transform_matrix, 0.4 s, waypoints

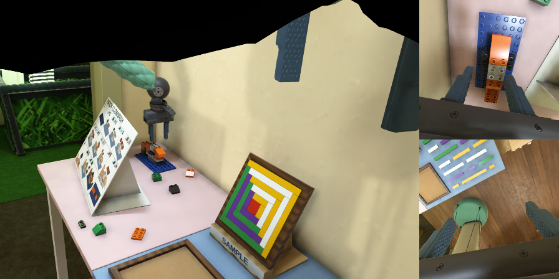R 598 -433 619, 0 0 -100, 0 -100 0, 110. L 743 698 116, 3 6 -100, -99 -15 -4, 50. Base. Camera 424 -633 672, 35 86 -38, 93 -35 6
right matrix: 1.000 0.000 -0.002 0.598 0.000 -1.000 -0.001 -0.433 -0.002 0.001 -1.000 0.619; gripper: 0.110
left matrix: 0.153 -0.988 0.032 0.743 -0.987 -0.151 0.061 0.698 -0.055 -0.041 -0.998 0.116; gripper: 0.050
base: 0.000 0.000 0.000

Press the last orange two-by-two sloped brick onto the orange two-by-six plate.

right matrix: 1.000 0.000 -0.001 0.600 0.000 -1.000 0.001 -0.434 -0.001 -0.001 -1.000 0.617
left matrix: -0.226 -0.963 0.145 0.798 -0.931 0.257 0.257 0.612 -0.285 -0.077 -0.955 0.102; gripper: 0.047
base: 0.000 0.000 0.001
